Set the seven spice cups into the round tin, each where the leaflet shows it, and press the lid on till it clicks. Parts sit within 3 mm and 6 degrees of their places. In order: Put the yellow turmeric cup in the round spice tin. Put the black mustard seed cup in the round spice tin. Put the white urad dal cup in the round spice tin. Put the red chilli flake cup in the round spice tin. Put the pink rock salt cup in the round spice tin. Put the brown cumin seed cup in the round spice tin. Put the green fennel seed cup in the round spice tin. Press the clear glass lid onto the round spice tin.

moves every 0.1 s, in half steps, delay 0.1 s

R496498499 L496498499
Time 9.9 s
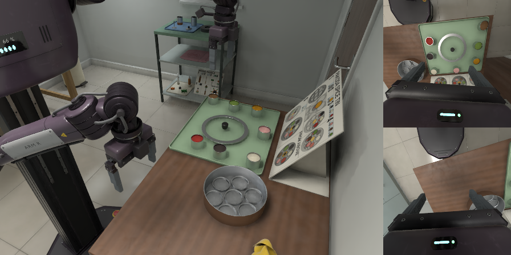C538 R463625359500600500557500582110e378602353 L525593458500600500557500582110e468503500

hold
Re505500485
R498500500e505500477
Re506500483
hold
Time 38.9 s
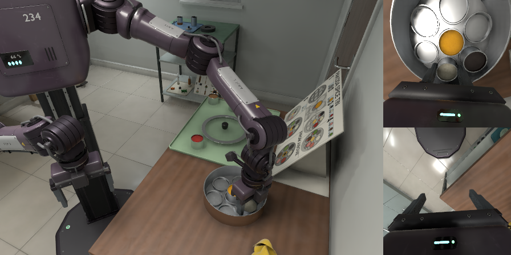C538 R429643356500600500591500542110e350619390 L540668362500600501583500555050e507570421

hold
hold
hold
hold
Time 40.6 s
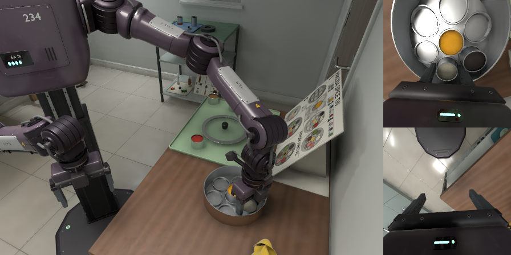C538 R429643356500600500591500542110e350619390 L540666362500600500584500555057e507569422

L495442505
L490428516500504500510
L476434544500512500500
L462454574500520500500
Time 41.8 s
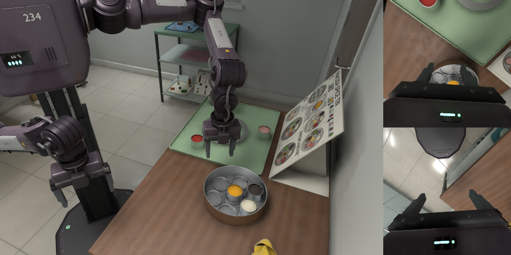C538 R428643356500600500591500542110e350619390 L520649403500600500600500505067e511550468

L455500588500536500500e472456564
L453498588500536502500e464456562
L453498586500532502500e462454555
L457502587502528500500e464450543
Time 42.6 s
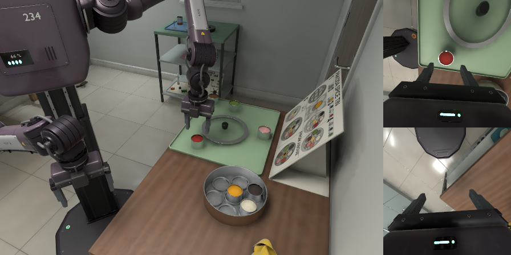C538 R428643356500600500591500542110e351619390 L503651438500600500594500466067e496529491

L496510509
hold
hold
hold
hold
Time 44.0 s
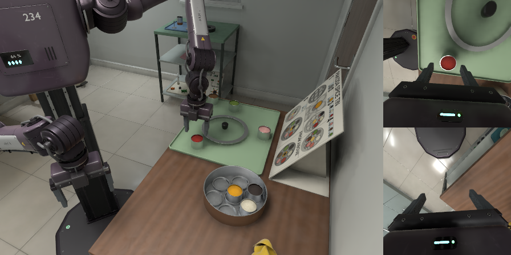C538 R428643356500600500591500542110e351619390 L503658439500600500594501466067e499532488

L500540498
L496532501500500500492
L495524503
L496516501500500498476
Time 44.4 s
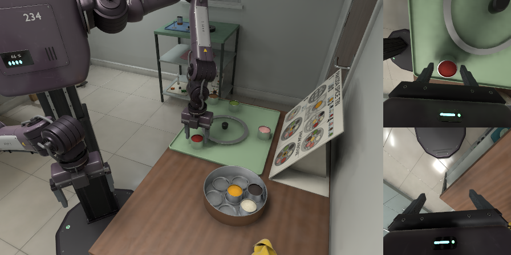C538 R429643356500600500591500542110e351619390 L503666439499600500594501466067e502536485

L498510502
hold
L498500502
hold
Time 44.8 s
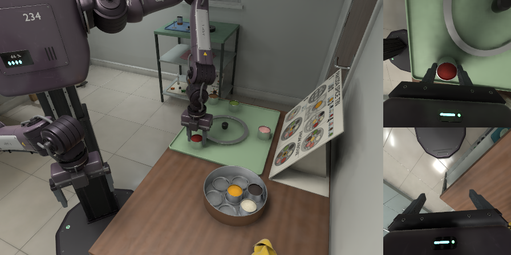C538 R428643356500600500591500542110e351619390 L503667439500600501594500466049e503537484

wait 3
L498486500
L496470499
L498448502
L498432500
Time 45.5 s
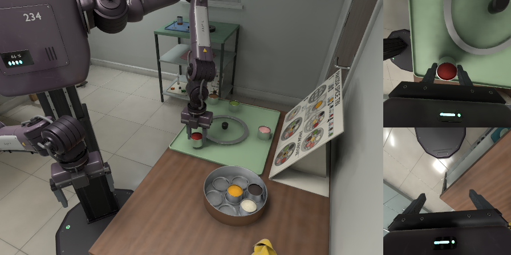C538 R429643356500600500591500542110e351619390 L503661439500600500594500466049e500533487

L505428475e481486523
L516436446500502500500
L523460421500504500500
L526484405500506502500
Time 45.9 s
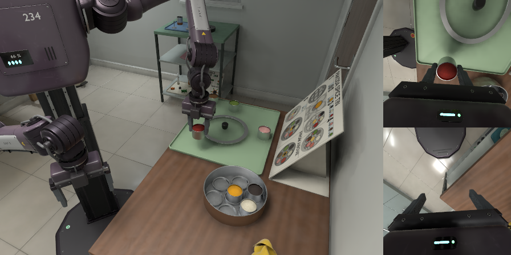C538 R428643356500600500591500542110e351619390 L506648428500600500593500464049e500534487

L527496401500506500500
L525496403
L522494405500504498500
L520492404500506500500
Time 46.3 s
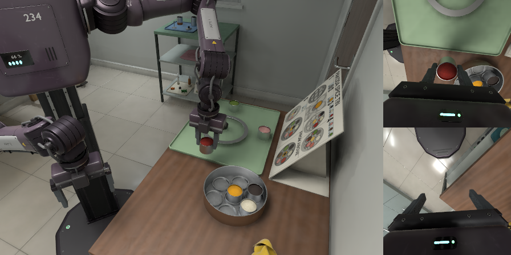C538 R429643356500600500591500542110e351619390 L512648409500600500592500461049e507544477

L523496403
L525500403500504498500
L522500405498506498500
L519498404498506500500
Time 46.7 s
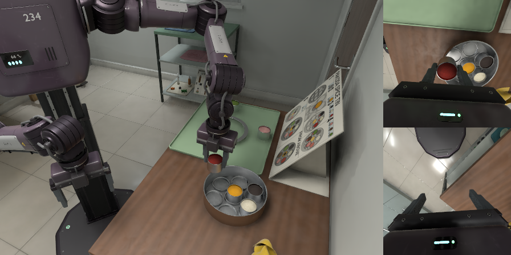C538 R429643356500600500591500542110e350619390 L517647387499600501591501458049e512555459

L520500406e502520402
L521502412500502498500e500498406
L521502429e495494419
L517506448e492498441
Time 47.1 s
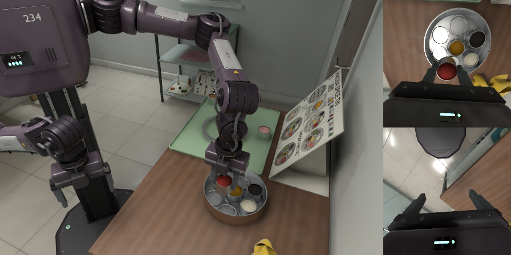C538 R428643356500600500591500542110e350619390 L523648365500600501589501455049e513559435

L509510469
L503510486
L499506496
hold
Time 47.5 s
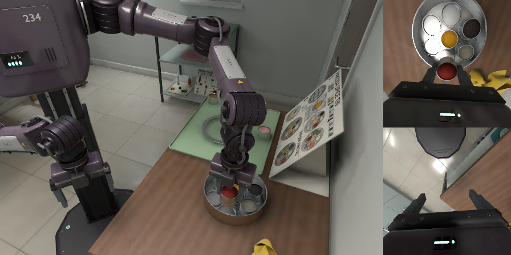C538 R429643356500600500591500542110e350620390 L525651361500600500589500455049e512560430

hold
hold
L497508503
L497520505
L495536503
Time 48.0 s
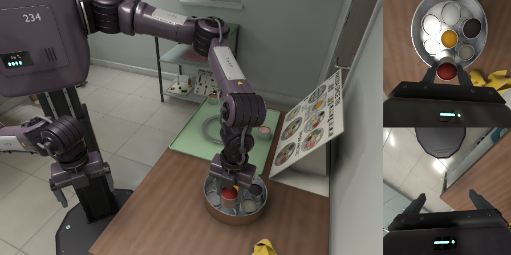C538 R428643356500600500591500542110e350620390 L524653361500600500589500455049e511561430

L496546501
L498546502
L498538502
L498528502
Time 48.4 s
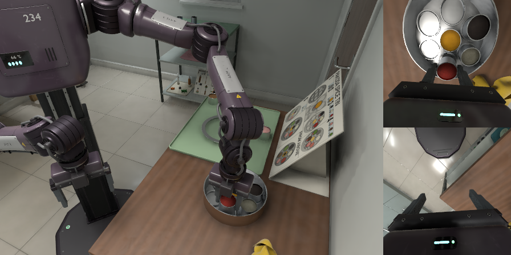C538 R429643356500600500591500542110e350620390 L524663361500600501589501455049e510565427

L498520502
L496514499
L498510502
L498506502
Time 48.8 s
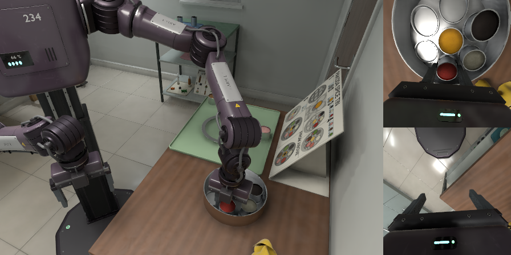C538 R429643356500600500591500542110e350620390 L524667361500600500589500455049e509567426

hold
hold
hold
L497502503500502500515
L497500503500502500507
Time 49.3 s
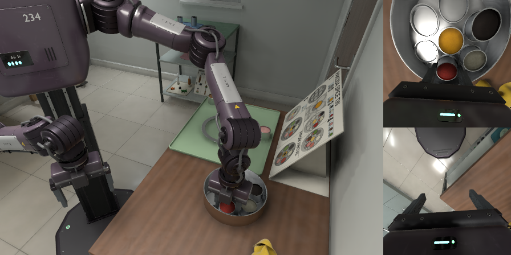C538 R428643356500600500591500542110e351619390 L524667361500600500589500455049e509567426

L497500503500500500500
hold
hold
hold
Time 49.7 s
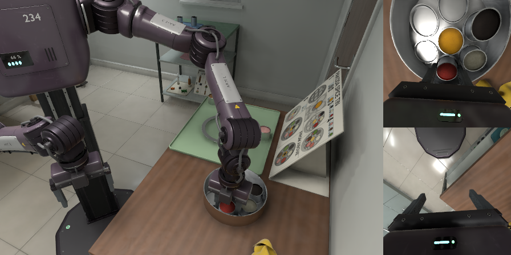C538 R429643356500600500591500542110e351620390 L524668361500600500589500455056e509567426

hold
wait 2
L498496502
L497496503
hold
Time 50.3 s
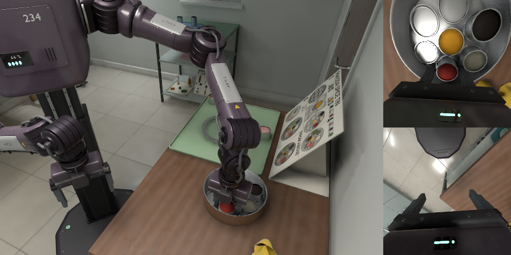C538 R428643356500600500591500542110e350620390 L524668361500600500589500455056e509567427

hold
hold
L496482501
L498464502
L500440502
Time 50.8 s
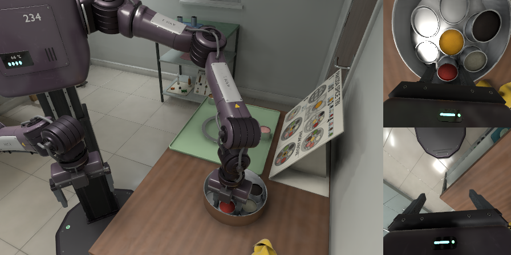C538 R429643356500600500591500542110e350619390 L524665361500600500589500455056e510565428

L500426508500500500510
L516436538500498500500
L534456571500494500500
L544476591500492500500
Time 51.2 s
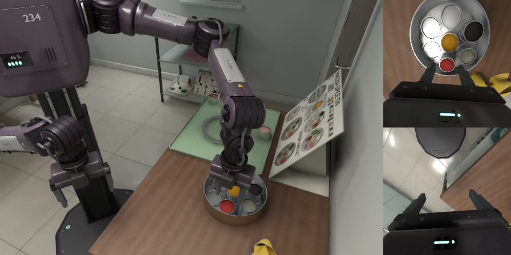C538 R428643356500600500591500542110e350620390 L526653365500600500589500455056e512561433

L547490598500492500500
L547496596500492500500
L544498593500492500500
L543498595500490500500
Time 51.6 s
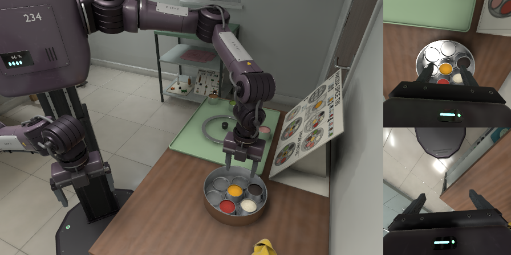C538 R429643356500600500591500542110e350620390 L538650388500600500592500462066e513555455

L544496599500490500500
L547492598500492500500
L549492596500490500500
L549494596500490500500
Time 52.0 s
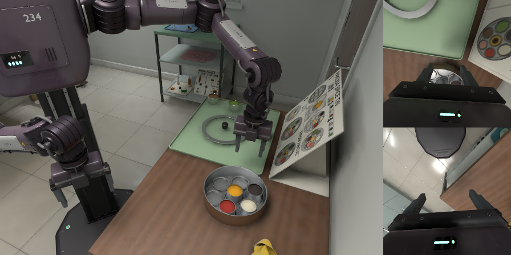C538 R428643356500600500591500542110e350620390 L549649409500600500595500468066e511550467

L551498597500492500500
L551498597500492500500
L551496597500490500500
L547496594500492498500
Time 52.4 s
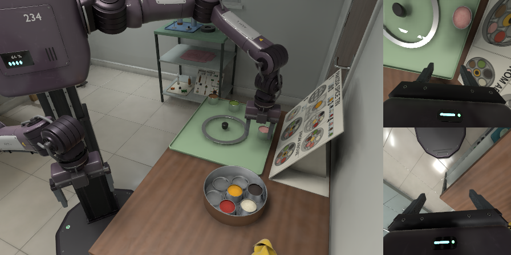C538 R428643356500600500591500542110e350620390 L559649428499600500597501474066e509548472

L540500588500494498500
L533506575
L527512557500498500500
L515516536
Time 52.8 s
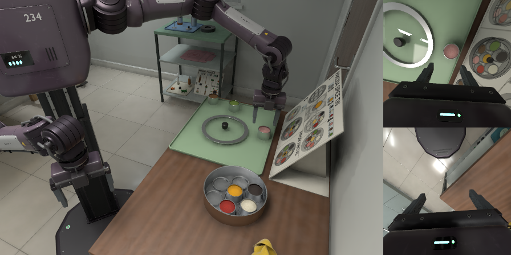C538 R428643356500600500591500542110e350620390 L570650448500600500598500479066e509547474

L504516517
hold
hold
hold
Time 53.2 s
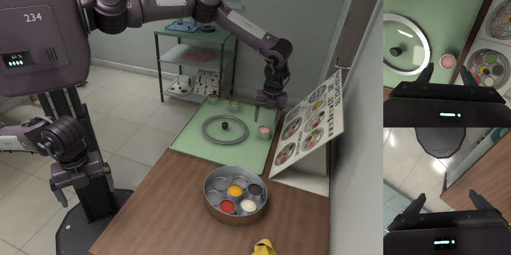C538 R429643356500600500591500542110e350620390 L572653452499600500598501479066e509548473

L498498502
hold
L496500501
L496508499
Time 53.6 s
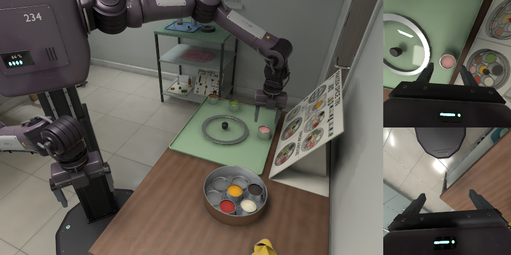C538 R429643356500600500591500542110e350620390 L572653452499600500598501479066e509548473

L498520500
L500536500
L500544502
L497542503
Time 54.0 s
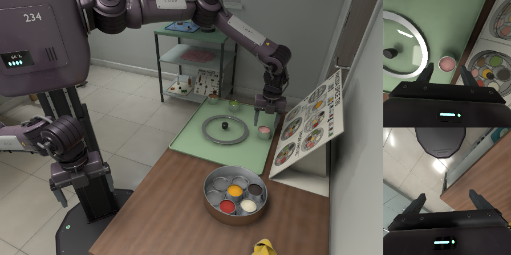C538 R428643356500600500591500542110e350620390 L572659452499600500598501479066e510550470

L496532501500500498492
L496522501
L496516501500500500476
L495508503
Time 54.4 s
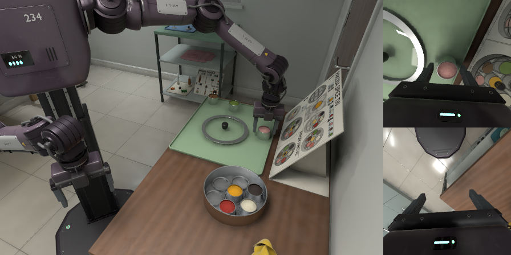C538 R429643356500600500591500542110e350620390 L572667452500600500598500479066e511554467

L496502501
hold
hold
hold
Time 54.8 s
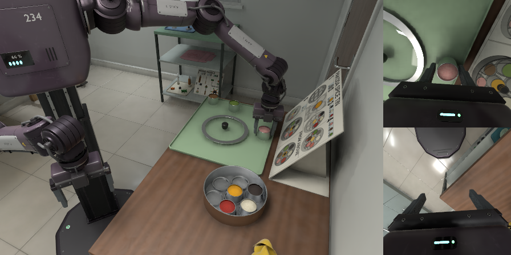C538 R429643356500600500591500542110e350620390 L572668452499600500598501479050e511555467

hold
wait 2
L498482502500500498504
L498464502
L493438503500502500500
